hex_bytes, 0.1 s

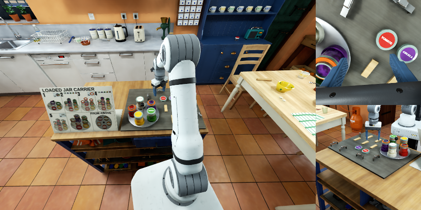R 12 558 651, 0 100 0, 77 0 64, 75. Camera 686, 0 73 68, 100 0 0

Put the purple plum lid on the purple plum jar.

7A78ED8568098027B7512
